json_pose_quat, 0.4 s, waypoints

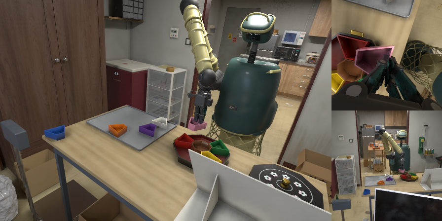R 521 -61 121, 0 -1 -100, -100 -3 0, 2. Camera 1378 352 565, -73 -55 -40, -63 77 9
{"arm": {"position": [0.521, -0.061, 0.121], "rotation": [0.003, 0.718, -0.696, 0.005], "gripper": 0.002}}

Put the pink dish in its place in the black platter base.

{"arm": {"position": [0.513, 0.023, 0.111], "rotation": [0.002, 0.734, -0.679, -0.001], "gripper": 0.000}}
